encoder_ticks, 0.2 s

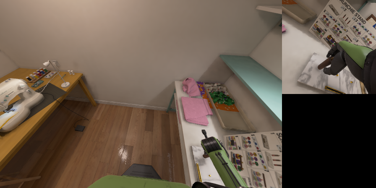R joints -21 37 111 -99 108, 283 -431 865, 0 1 -100, -12 -99 -1, 39, tips 15 20 124, 24 74 125, 6 74 125, -10 40 66. Torso joints 823. Base. Head 5 48. Camera 128 6 1577, 67 6 -74, 9 -100 0
1814,2468,3314,923,3273,39,15,20,124,24,74,125,6,74,125,-10,40,66,823,0,0,2048,2104,2594

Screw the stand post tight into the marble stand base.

1773,2492,3335,997,3217,39,15,20,124,24,74,125,7,74,125,-10,40,66,823,0,0,2048,2105,2596
